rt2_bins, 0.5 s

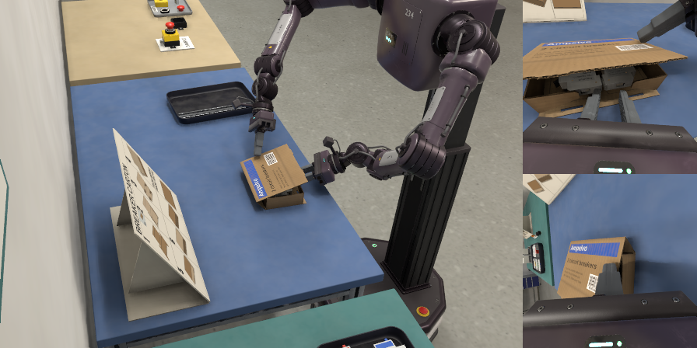R 505 -97 67, 32 65 -69, 4 -73 -68, 0. L 416 4 20, 82 -33 -47, -38 -93 0, 29. Base. Camera 999 1229 1029, -29 -75 -59, -94 33 4

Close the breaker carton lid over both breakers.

0 128 128 128 128 128 128 255 131 128 118 128 128 128 186 128 128 128
